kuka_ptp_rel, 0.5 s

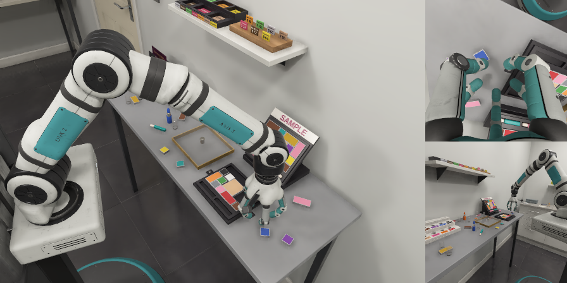R joints 15 31 99 0 50 -88, 593 -145 69, 0 0 -100, 30 95 0, 53, tips 0 -34 147, 32 -10 147, 20 28 147, -20 28 147, -32 -11 147. Torso joints 662. Base. Camera 278 -606 826, 25 70 -67, 94 -34 0

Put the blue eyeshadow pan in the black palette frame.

PTP_REL {A1 2.80, A2 2.95, A3 -3.37, A4 -0.28, A5 0.82, A6 4.08}
GRIP(52.8)
